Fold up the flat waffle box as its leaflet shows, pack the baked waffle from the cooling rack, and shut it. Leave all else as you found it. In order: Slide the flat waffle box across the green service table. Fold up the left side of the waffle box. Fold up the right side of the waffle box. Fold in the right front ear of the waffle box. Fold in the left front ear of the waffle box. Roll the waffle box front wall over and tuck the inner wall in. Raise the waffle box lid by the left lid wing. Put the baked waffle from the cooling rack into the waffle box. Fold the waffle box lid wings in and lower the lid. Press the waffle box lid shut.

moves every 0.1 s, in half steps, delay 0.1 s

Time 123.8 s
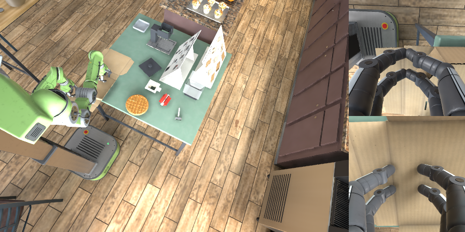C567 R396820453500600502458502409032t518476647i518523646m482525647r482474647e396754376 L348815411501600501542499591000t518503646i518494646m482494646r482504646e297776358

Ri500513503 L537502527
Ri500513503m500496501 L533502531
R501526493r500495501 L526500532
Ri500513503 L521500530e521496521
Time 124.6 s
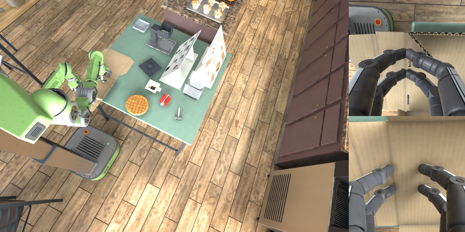C567 R396820453499600502458501409034t518474647i518524647m482525647r482474647e396753376 L357816419501600501542499591000t518503646i518494646m482494646r482504646e306776367

Rr500497501
Rt500500499m500495499
Rr500497500
Rt500501500
Rt500501500r500497500
Ri500513503r500498501
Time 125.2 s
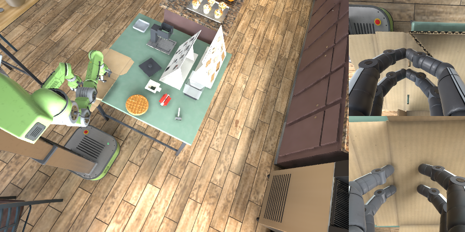C567 R397820453500600501458501409034t518475647i518525646m482524646r482474647e396753376 L357816420501600501542499591000t518503646i518494646m482494646r482504646e306776367

Rt500501500
Rm500497500
hold
Rr500498501
hold
Ri500512503m500498500
Rr500499500
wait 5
Rm500499500
Rm500499501r500500501 L502502504
hold
L501502502
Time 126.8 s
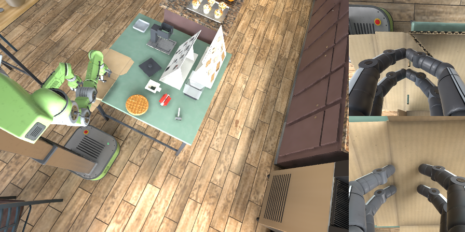C567 R397820453500600501458501409034t518476646i518525646m482524646r482475647e396753377 L357816420501600501542499591000t518503646i518494646m482494646r482504646e306776368

Ri500511504
hold
hold
R500522491 L493500490
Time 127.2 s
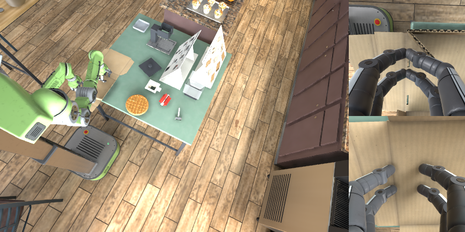C567 R397820453500600501458501409034t518476646i518525647m482524647r482475647e396753377 L357816420501600501542499591000t518503646i518494646m482494646r482504646e306776368

R500520491i500511503m500500501r500499500 L488500479
R501516493 L485498474
R501514493i500511503 L484498472i500535475m500535475r500465475
R501510493i500510503 L487498468500498500500t500482490i500528483m500527483r500473483
